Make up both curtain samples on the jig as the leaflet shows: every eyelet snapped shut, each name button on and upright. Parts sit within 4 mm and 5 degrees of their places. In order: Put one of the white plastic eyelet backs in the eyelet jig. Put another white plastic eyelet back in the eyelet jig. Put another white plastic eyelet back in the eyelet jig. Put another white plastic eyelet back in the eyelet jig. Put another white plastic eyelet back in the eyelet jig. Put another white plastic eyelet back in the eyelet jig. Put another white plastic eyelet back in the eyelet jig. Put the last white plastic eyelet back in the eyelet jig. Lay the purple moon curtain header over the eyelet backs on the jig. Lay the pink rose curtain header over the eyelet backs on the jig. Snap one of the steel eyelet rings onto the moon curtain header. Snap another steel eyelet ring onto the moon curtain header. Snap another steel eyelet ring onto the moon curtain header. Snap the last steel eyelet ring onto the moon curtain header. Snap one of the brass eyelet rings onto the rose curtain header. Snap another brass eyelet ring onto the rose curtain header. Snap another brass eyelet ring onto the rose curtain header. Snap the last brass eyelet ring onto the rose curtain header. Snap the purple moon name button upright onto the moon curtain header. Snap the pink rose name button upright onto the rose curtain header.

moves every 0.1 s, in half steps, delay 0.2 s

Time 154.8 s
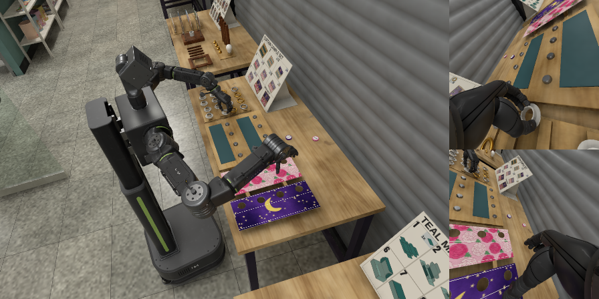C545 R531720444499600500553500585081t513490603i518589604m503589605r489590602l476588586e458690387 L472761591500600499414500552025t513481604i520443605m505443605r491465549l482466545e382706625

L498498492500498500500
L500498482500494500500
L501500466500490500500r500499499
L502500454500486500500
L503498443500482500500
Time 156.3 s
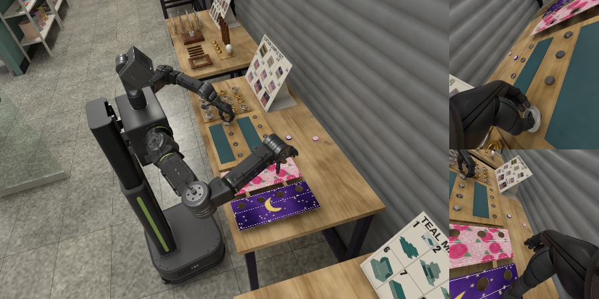C545 R531720444499600500553500585081t513490603i518589604m503589605r489590602l476588586e458690387 L474762569500600499404500530016t513475603i520446605m505446604r491464548l482466544e392711622

Li500504501r500501506
Li500505500
Li500506499
Li500507499
Li500505500
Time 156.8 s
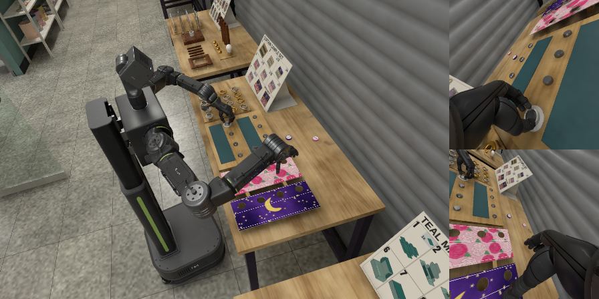C545 R531720444499600500553500585081t513490603i518589604m503589605r489590602l476588586e458690387 L474763568500600499404500529019t512478604i520450606m505444605r492466555l482467550e392712622

Li500504500
Lt501495499i499500499m500502499r500500499
Lt500499500i500499500m501500500r500501500
L498498501t500495500i500501500m500504500
hold
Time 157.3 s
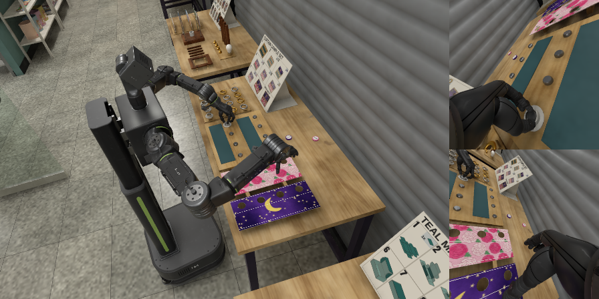C545 R531720444499600500553500585081t513490603i518589604m503589605r489590602l476588586e458690387 L474763568500600499404500529015t512478604i520457605m505445605r492466555l483467550e392712622

Lt500495500m500504500
Lt500496500i500501500m500504500r500499500
Lt500496500m500504500
Lt500496500m500505500
L498496501t500503500i500493500m500497500
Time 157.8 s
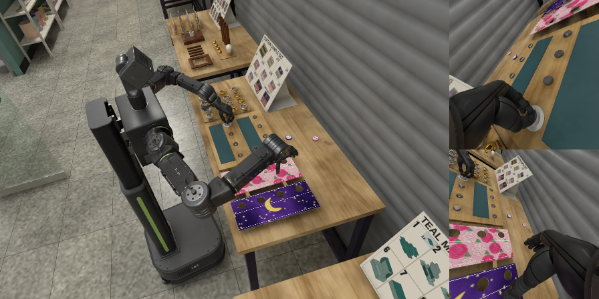C545 R531720444499600500553500585081t513490603i518589604m503589605r489590602l476588586e458690387 L474763569500600499404500529006t513472604i520458605m505450605r492467556l483467550e392712622

L496484504t500509500i500485501m500490500
L491472513500498500500t500515500i501481500m500485500
L477474534t500512500i500485500m500488500
L460484560500496500500
L447492582
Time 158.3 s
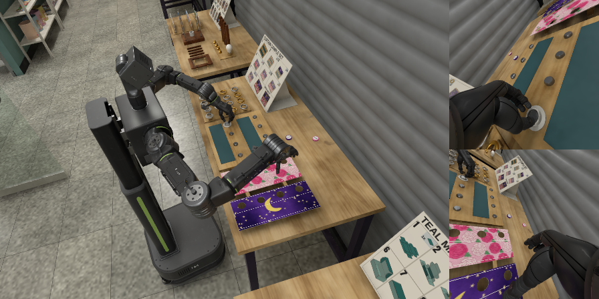C545 R531720444499600500553500585081t513490603i518589604m503589605r489590602l476588586e458690387 L473761569500600499404500529021t513478604i520445606m505443605r492466556l483467550e392711623

L437496594500494500500
L433498600500494500500
L431500605500494500500
L432498607500494500500
L431496610
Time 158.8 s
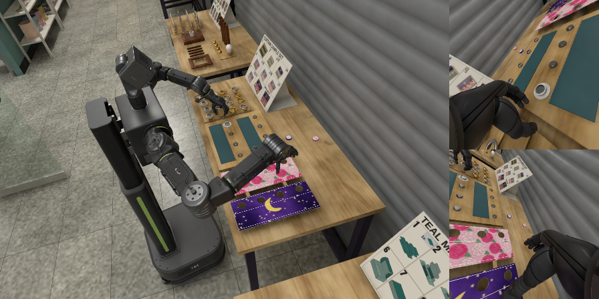C545 R531720444499600500553500585081t513490603i518589604m503589605r489590602l476588586e458690387 L462759586500600499403500526036t513485604i520437605m505436605r492466556l483467550e371703625

L431496608500494500500
L430496606
L431496605500494500500
L433498604500494500500
L440502594
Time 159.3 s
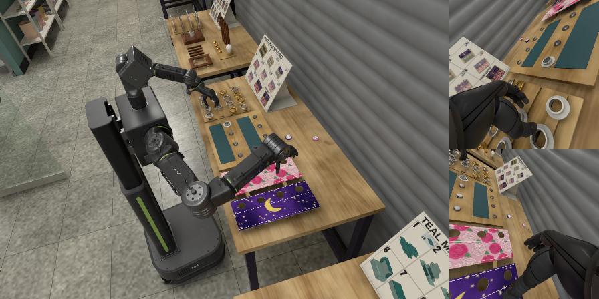C545 R531720444499600500553500585081t513490603i518589604m503589605r489590602l476588586e458690387 L450758606500600499403500523036t513485604i520437605m505436605r492466556l483467550e356697624

L451506578503496501500
L468518552
L482528527
L491530509
L496524500
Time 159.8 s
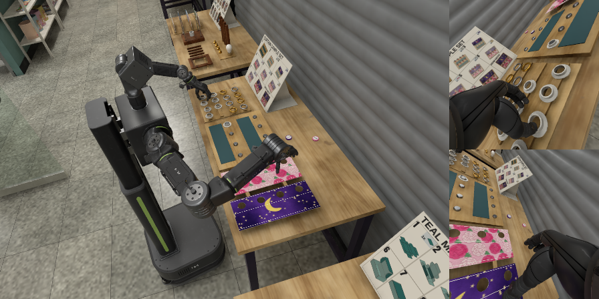C545 R531720444499600500553500585081t513490603i518589604m503589605r489590602l476588586e458690387 L439759624500600499402500520036t513485604i520437605m505436605r492466556l483467550e347692621

L496518497
L499514498
L499512498
L499510498
hold
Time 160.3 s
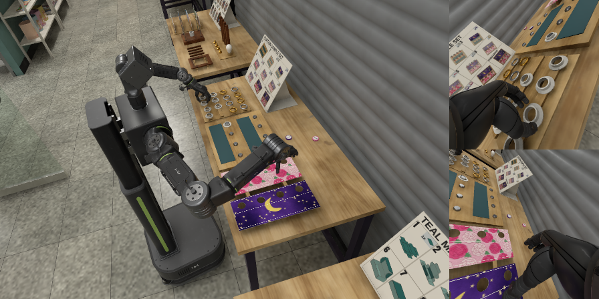C545 R531720444499600500553500585081t513490603i518589604m503589605r489590602l476588586e458690387 L438764625500600500402500519036t513485604i520437605m505436605r492466556l483467550e348693621

hold
hold
Lt500499500i500501500
Lt500495500i500505500m500505500
hold
Lt500495500i500505500m500505500
